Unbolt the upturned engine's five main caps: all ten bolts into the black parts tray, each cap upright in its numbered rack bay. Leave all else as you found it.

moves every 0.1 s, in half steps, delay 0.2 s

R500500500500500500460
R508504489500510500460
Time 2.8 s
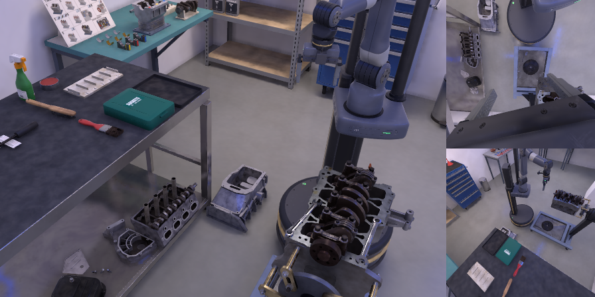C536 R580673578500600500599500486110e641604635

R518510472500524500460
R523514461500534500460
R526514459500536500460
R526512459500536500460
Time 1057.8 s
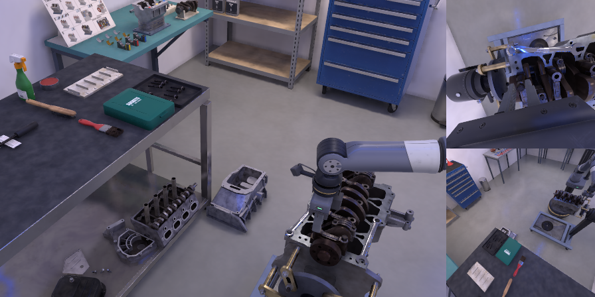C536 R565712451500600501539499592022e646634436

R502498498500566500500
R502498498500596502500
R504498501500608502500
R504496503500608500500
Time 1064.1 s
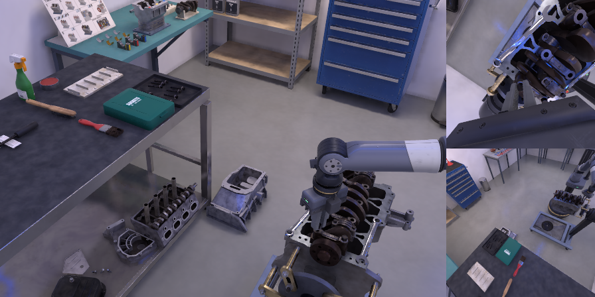C536 R566712451500600501577499564013e646634436

R502498498498438500500
R502498498500478502500
hold
hold
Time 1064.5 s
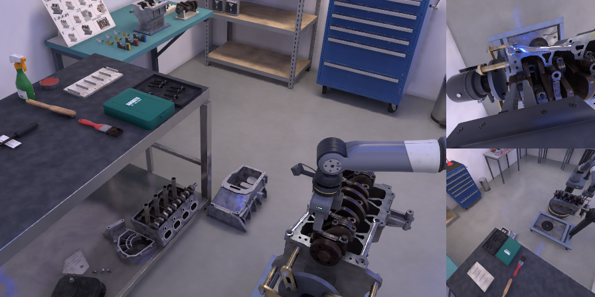C536 R565712451500600500539500592013e647633436

R502498498500500500515
R502498498500500500509
hold
hold
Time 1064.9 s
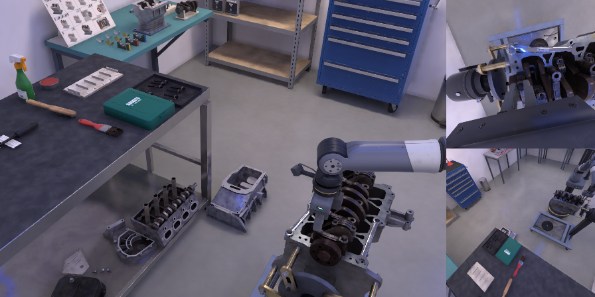C536 R565712450500600500538499592024e646633436

hold
hold
hold
hold
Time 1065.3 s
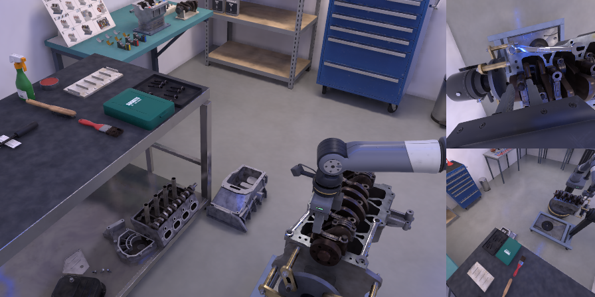C536 R565712450500600500539500592022e647633436

R502498500500508500500
R502498500500546500500
R502498500500586500500
R504496503500604502500
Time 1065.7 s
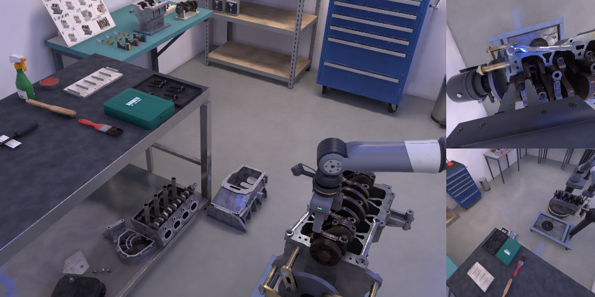C536 R565712450500600500551499586022e646634436

R504496503500606502500
R502498500500606500500
R502498500500608500500
R502498500500608500500
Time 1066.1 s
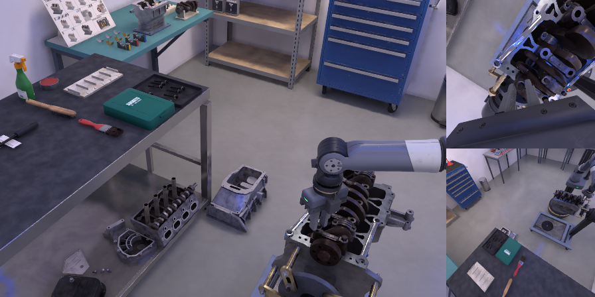C536 R565712450500600500597500524022e646633436

R504498501500608500500
R502500500500606500500
R502498500500608500500
R502498500500608502500
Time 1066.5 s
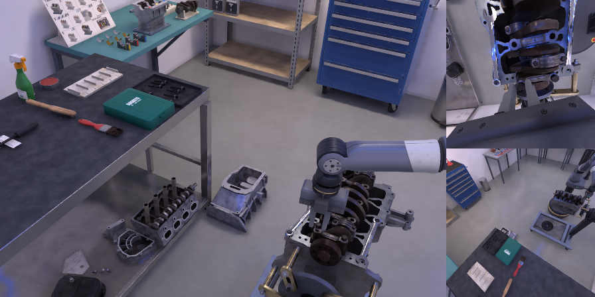C536 R565712450500600500585500447022e646634436

R502498500500606502500
R502498500500608500500
R502498500500608500500
R504498501500606500500
